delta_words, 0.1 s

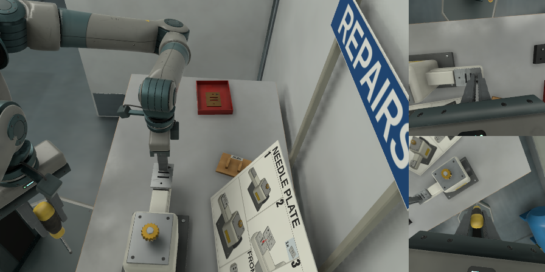R -260 578 285, 0 100 0, -65 0 -76, 29. L -81 747 547, 0 100 1, -4 -1 100, 8. Base. Camera 870, 3 75 66, 100 -4 0

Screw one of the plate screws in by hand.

R right 0 close 29 L right 1 tipaway 0 open 7 B500500500
